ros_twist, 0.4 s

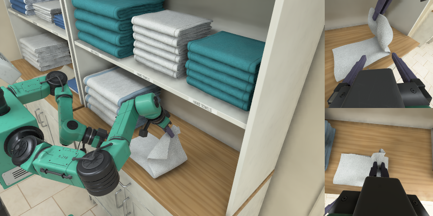R 543 -309 159, 51 2 -86, 0 -100 -2, 10. L 390 -213 111, 67 -58 -46, -55 -81 22, 78. Camera -37 -865 810, 58 60 -55, 72 -69 0

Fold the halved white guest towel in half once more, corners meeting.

right_twist: {linear: {x: 0.000, y: -0.001, z: 0.000}, angular: {x: 0.00, y: 0.00, z: 0.00}}
right_gripper: {position: 0.006}
left_twist: {linear: {x: 0.075, y: -0.125, z: -0.049}, angular: {x: 0.23, y: -0.48, z: 0.00}}
left_gripper: {position: 0.078}
